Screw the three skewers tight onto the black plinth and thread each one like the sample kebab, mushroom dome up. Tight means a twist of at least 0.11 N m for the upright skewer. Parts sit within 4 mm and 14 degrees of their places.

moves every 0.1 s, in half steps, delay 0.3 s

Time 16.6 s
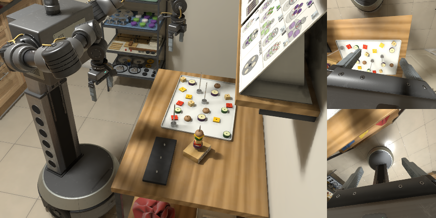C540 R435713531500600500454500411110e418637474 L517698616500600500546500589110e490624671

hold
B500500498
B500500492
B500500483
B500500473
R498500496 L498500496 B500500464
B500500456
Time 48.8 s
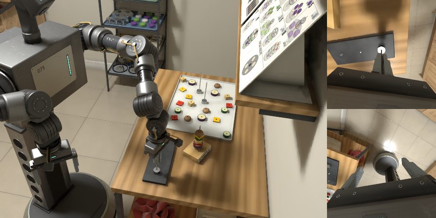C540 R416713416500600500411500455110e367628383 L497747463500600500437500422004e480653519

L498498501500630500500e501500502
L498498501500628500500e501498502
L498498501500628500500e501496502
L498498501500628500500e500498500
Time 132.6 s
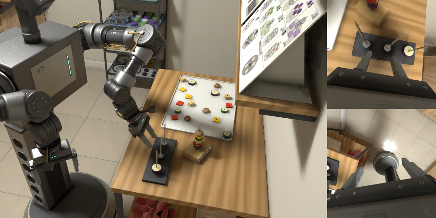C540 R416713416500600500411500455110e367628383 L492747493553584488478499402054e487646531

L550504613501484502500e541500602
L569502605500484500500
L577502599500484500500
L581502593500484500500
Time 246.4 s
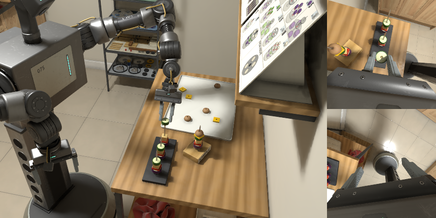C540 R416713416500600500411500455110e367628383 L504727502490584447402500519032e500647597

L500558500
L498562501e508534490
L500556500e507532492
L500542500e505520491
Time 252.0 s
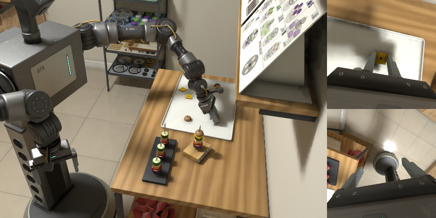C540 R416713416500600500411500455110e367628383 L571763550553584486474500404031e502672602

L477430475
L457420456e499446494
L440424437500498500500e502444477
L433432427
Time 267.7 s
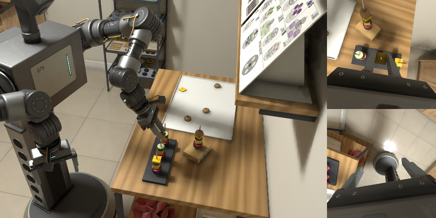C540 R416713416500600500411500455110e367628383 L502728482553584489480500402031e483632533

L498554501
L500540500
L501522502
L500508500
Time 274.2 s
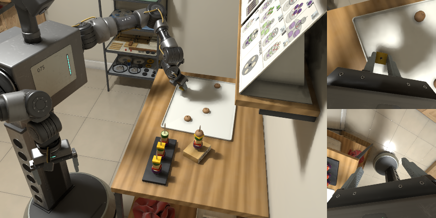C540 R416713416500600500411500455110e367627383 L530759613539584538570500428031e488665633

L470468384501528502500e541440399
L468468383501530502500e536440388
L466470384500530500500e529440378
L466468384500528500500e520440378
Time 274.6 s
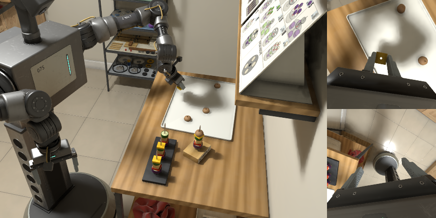C540 R416713416500600500411500455110e367628383 L526749597545584532558500419031e493657624

L467468385500528500500e512448384
L468468383499530503500e502458391
L468468383498530501500e492448389
L468468385500528500500e485448388
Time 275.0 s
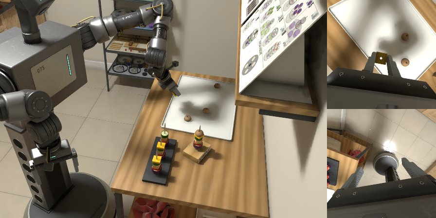C540 R416713416500600500411500455110e367628383 L519743574550583523541500409031e499645601

L466468384500530500500e481456397
L466468384501530502500e479470413
L466468384498530501500e476470421
L468468385498528501500
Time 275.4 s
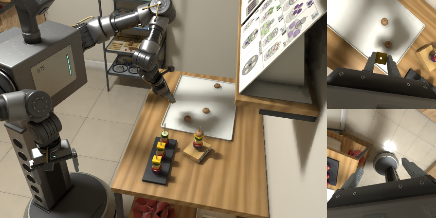C540 R416713416500600500411500455110e367628383 L513736551554584512522500402031e498635578

L467468387500528500500
L467470387500528500500
L471472399500526500500
L476478416498522501500
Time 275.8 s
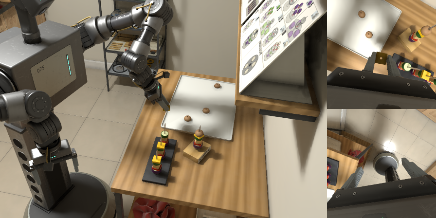C540 R416713416500600500411500455110e367628383 L506730528555584501502500400031e493629561

L484484441498516501500
L489490463498510501500e485488483
L494496483e490494489
L497502495
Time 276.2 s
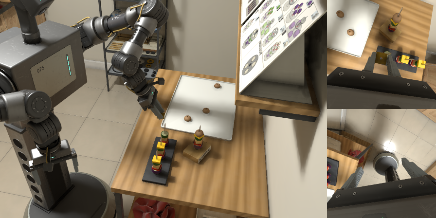C540 R416713415500600500411500455110e367628383 L500725508554584493485501401031e489626550

L498506501
L501506502
hold
hold
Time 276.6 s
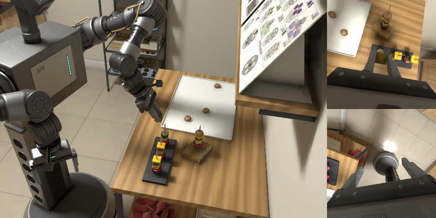C540 R416713416500600500411500455110e367628383 L499724503553584490481500402031e487626548

hold
L510500498
L520500495
L527502496
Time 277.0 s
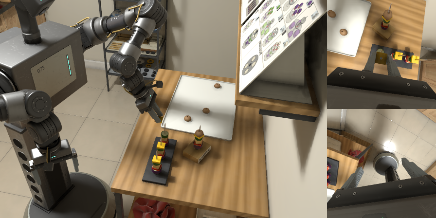C540 R416713416500600500411500455110e367628383 L499725503553584490481500402031e487626548

L527502496
L522504496
L516506497
L508508498
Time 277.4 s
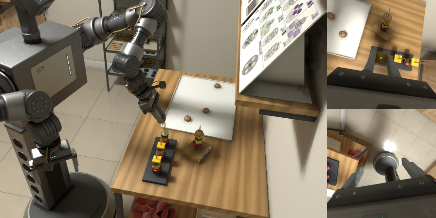C540 R416713416500600500411500455110e367628383 L502725503553584490481500402031e488627549

L504508498
L502512499
L500516500
L500526500
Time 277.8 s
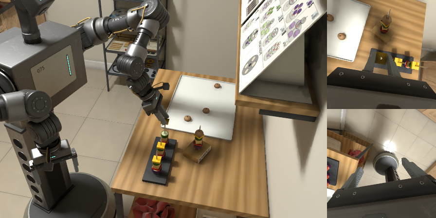C540 R416713416500600500411500455110e367628383 L505726502553584490481500402031e490629550

L500538500
L500552500
L500558500e510544480
L500552500e506538480
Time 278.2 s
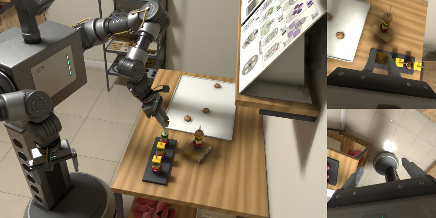C540 R416713416500600500411500455110e367628383 L505730502553584490481500402031e491632549

L498540501
L498524501
hold
hold
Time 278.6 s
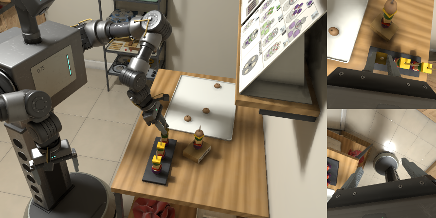C540 R416713416500600500411500455110e367628383 L506740502553584490481500402031e493639546

hold
L501500502500500500514
L500500500500500500513
hold
hold
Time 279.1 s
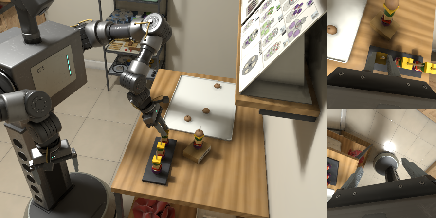C540 R416713416500600500411500455110e367628383 L505742502553584490481500402031e493642545

L493490503
L480472505
L467458509
L457450516500498500500
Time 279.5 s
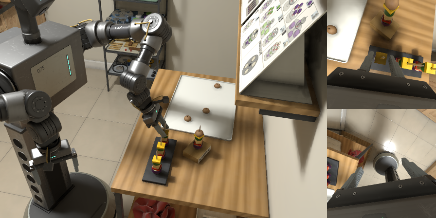C540 R416713416500600500411500455110e367628383 L505742502553584490481500402044e493642545

L461464536500492500500
L479486560502484499500
L504512584502474499506e508500516
L524526599500466500500e516508530
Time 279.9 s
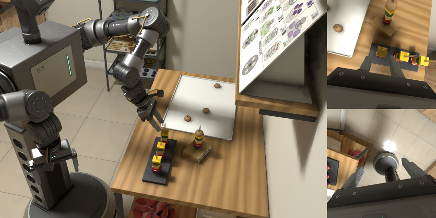C540 R416713416500600500411500455110e367628383 L499734504553584490481500402044e491636545

L544532603500462500500
L560532596500460500500
L575530584500460500500
L584530576500460500500
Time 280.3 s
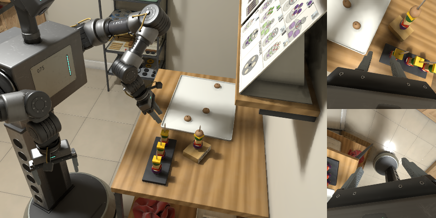C540 R416713416500600500411500455110e367628383 L500737521555584500500500400050e491634548

L587530570501460502500
L588530567502460499500e519530551
L587532563502462499500e515530542
L580538558500464500500e513538529
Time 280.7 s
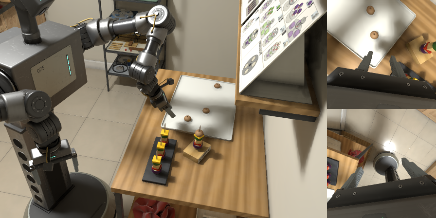C540 R416713416500600500411500455110e367628383 L515743537553584514527500404050e498640561

L560540545500472500500e512538521
L534540526499484498500e510538513
L512530512e508534507
hold
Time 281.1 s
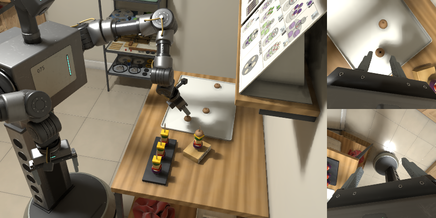C540 R416713416500600500411500455110e367628383 L531750549546584528551501414050e501646570

hold
L499500498500500500500
hold
hold
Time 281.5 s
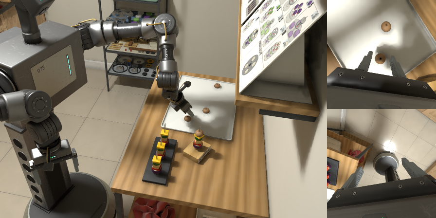C540 R416713416500600500411500455110e367628383 L534755551546584530554500416050e503653572

L500520500
L497540499
L497546499
L499534498e504534500
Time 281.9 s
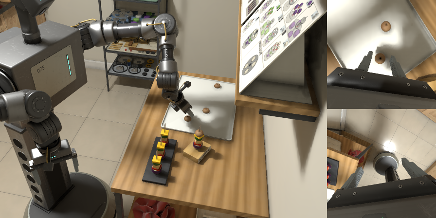C540 R416713416500600500411500455110e367628383 L534755551546584530554500416050e503653572

L502520499
hold
L500500500
L497498499500500500460
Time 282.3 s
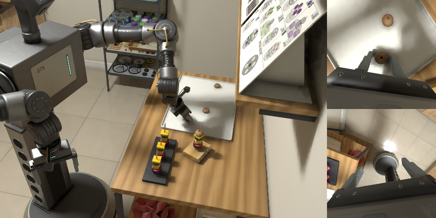C540 R416713416500600500411500455110e367628383 L534763551546584530554500416050e503659571

L500498500500500500460
L500500500500500500460
hold
L498500501500500500464
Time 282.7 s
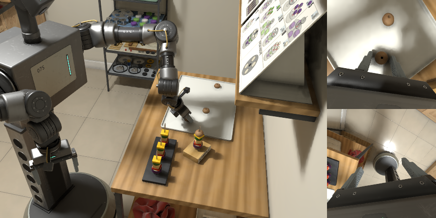C540 R416713416500600500411500455110e367628383 L534763551546584530554500416050e504660571

hold
L500496500
L501476497
L496450491500502500500
L486428469500508500500
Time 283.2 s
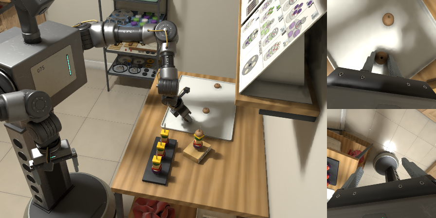C540 R416713416500600500411500455110e367628383 L534763551546584530554500416036e504660571

L472420445500514500500
L462422423500518500500
L456428410500522500500e477440440
L454434407500524500500e465428424
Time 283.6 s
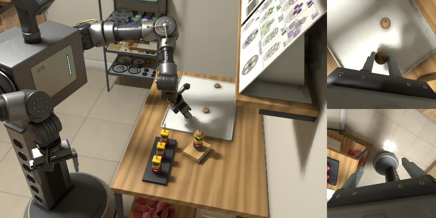C540 R416713416500600500411500455110e367628383 L533755549546584528552500415036e503655572

L454436407500524500500e459426426
L453436409501522502500
L452434406501524502500
L452438406500524500500e454446440
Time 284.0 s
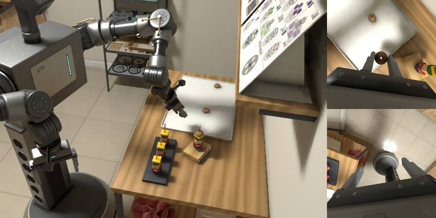C540 R416713416500600500411500455110e367628383 L525741532550584521539500408036e498642561

L450446402500524500500e445442435
L450462397500526500500e446458430
L446480393500528500500e453482432
L444492389500528500500e456498430
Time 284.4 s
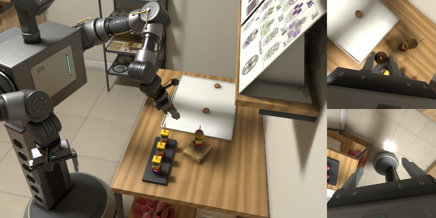C540 R416713416500600500411500455110e367628383 L516728514553584513524500403036e490631549

L444500389498528501500e459506431
L445502391498528501500
L446502393498528501500
L453500407500524500500
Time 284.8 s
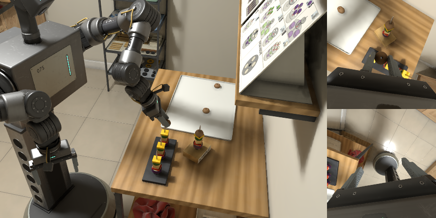C540 R416713416500600500411500455110e367628383 L505723493555584504506501400036e480626535

L461500421499520498500
L473500446499514498500
L481502465498510501500
L492502482
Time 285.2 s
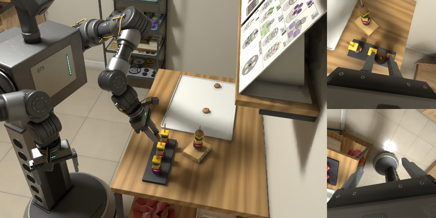C540 R416713416500600500411500455110e367628383 L494723473554584494488501401036e472628522

L497504495500502500500
L500506500
hold
hold
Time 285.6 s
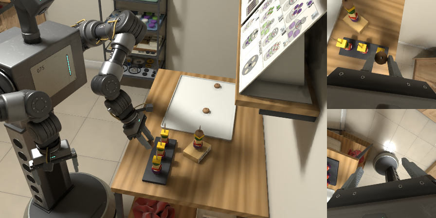C540 R416713416500600500411500455110e367628383 L490723464553584490481500402036e469629518

L501500502
hold
hold
hold
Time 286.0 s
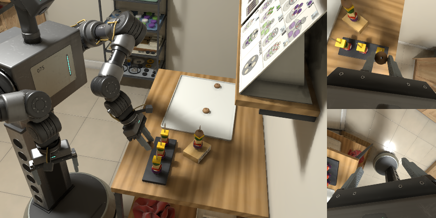C540 R416713416500600500411500455110e367628383 L490724464554584490481500402036e468630517

L510500498
L520502495
L529502495
L529504495
L525504497
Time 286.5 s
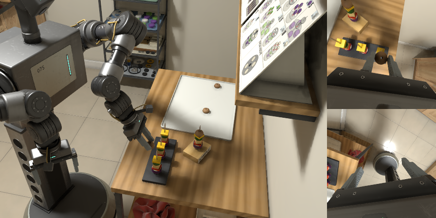C540 R416713416500600500411500455110e367628383 L491724464554584490481500402036e469630518

L517506499
L510506498
L504508498
L502512499
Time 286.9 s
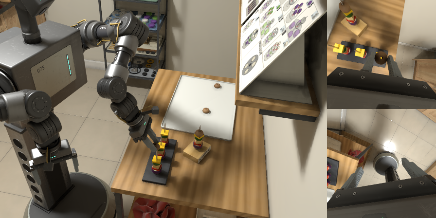C540 R416713416500600500411500455110e367628383 L496725463553584490481501402036e471632518

L500516500
L500524500
L498534501
L498544501e517546494
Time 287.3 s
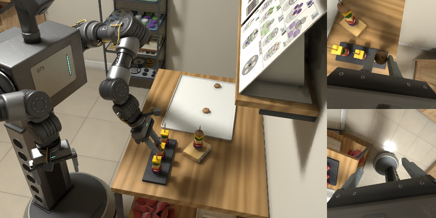C540 R416713416500600500411500455110e367628383 L498727463554584490481500402036e471633518

L500550500e523556498
L501546502
L501536502
L500518500
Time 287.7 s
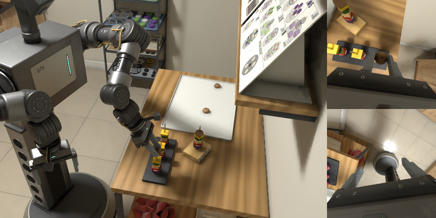C540 R416713416500600500411500455110e367628383 L497733463554584490481500402036e473639517

hold
hold
hold
L501500502500500500514
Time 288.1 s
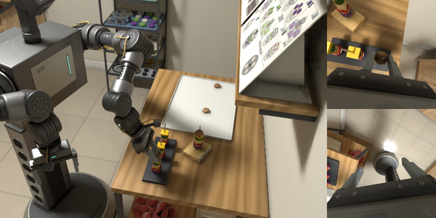C540 R416713416500600500411500455110e367628383 L498740463554584490481500402036e475646516

hold
hold
hold
hold
hold
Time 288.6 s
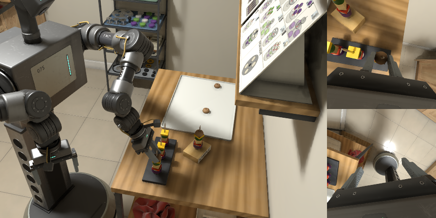C540 R416713416500600500411500455110e367628383 L498740463554584490481500402036e475646516

L496498502
L486482502
L472462506
L462446513
L463442524500496500500
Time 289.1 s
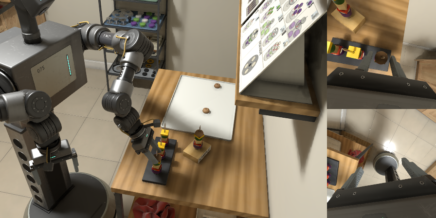C540 R416713416500600500411500455110e367628383 L497740463554584490481500402050e475646516

L491448546500492500500e502450528
L527460567500486500500e509444544
L557474586500482500500e523450558
L568484599501478502500
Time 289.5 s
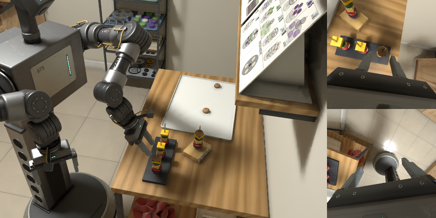C540 R416713416500600500411500455110e367628383 L490730466554584490482500402050e473638517

L569490600501478502500
L570494602500478500500
L568504599500480500500
L566514599500478500500e539504570
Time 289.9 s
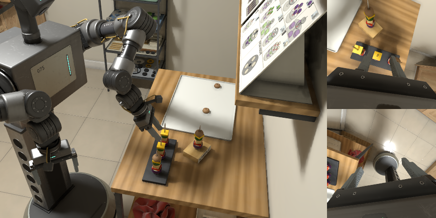C540 R416713416500600500411500455110e367628383 L501725483554584497494500400050e477630528

L565524598500478500500
L564528596502480499500
L564532596502480499500
L564534594500480500500
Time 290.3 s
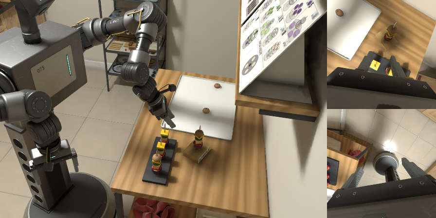C540 R416713416500600500411500455110e367628383 L514726502554584504509500400050e487629543

L564534596500480500500e529524568
L564534596500480500500e527528567
L564534596500480500500e528540575
L564534596500478500500e528548580
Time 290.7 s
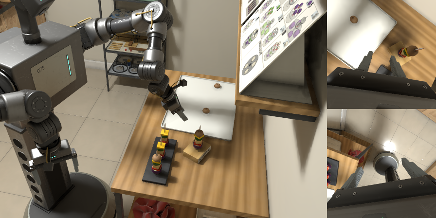C540 R416713416500600500411500455110e367628383 L527733521553584512522500403050e494634556

L564532596500480500500e522546576
L564532596500480500500e518548576
L564532594499480498500e513548567
L561534593501480497500e510552564
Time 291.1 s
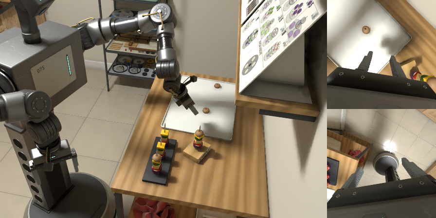C540 R416713416500600500411500455110e367628383 L540739540550584520536500407050e500641571

L559538589501480497500e508556556
L552542579500484500500e507558548
L536544554500488500500e503552534
L517540527e503544516
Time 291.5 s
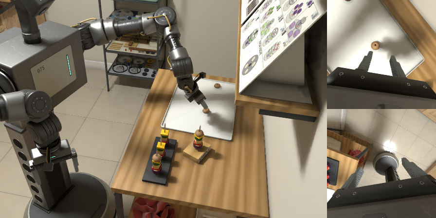C540 R416713416500600500411500455110e367628383 L553746558548584526548500412050e502651584

L505524506e502524504
hold
hold
hold
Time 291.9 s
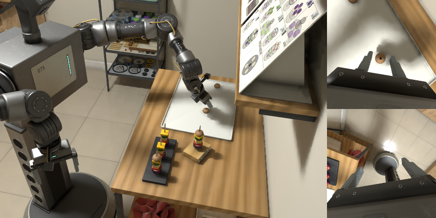C540 R416713416500600500411500455110e367628383 L559754568545584530554500416050e504661591

hold
L499520498
L499540498
L499546498e504544498
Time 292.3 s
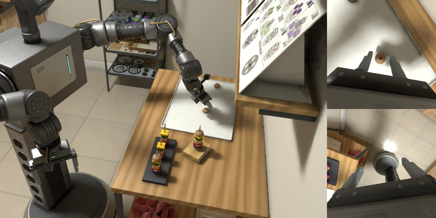C540 R416713416500600500411500455110e367628383 L559755568546584530554500416050e504662591

L500536500
L500520500
hold
hold
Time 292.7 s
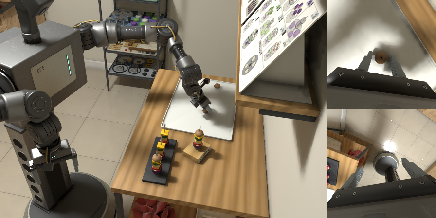C540 R416713415500600500411500455110e367628383 L559761567546584530554500416050e504667590

L500500500500500500460
L500500500500500500460
L500500500500500500460
L500500500500500500460
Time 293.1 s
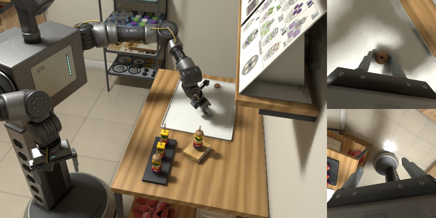C540 R416713416500600500411500455110e367628383 L559763567546584530554500416050e504669590

L500500500500500500490
L498500501500500500490
L500496500500500500490
L499476498
L495454494500502500500
